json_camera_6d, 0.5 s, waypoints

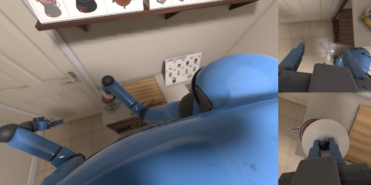R -243 -9 804, -23 27 94, 71 -62 35, 25. L -575 196 645, -1 8 100, 100 -1 1, 94. Base. Camera 935, 0 -50 -87
{"right": {"position": [-0.243, -0.009, 0.804], "rotation": [-0.671, -0.740, 0.049, 0.705, -0.617, 0.349], "gripper": 0.025}, "left": {"position": [-0.575, 0.196, 0.645], "rotation": [-0.014, -0.997, 0.082, 1.000, -0.013, 0.008], "gripper": 0.094}, "base": [0.000, 0.000, 0.000]}

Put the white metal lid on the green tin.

{"right": {"position": [-0.281, 0.005, 0.806], "rotation": [-0.698, -0.716, 0.032, 0.675, -0.641, 0.366], "gripper": 0.000}, "left": {"position": [-0.575, 0.196, 0.644], "rotation": [-0.014, -0.997, 0.082, 1.000, -0.013, 0.008], "gripper": 0.094}, "base": [0.000, 0.000, 0.000]}
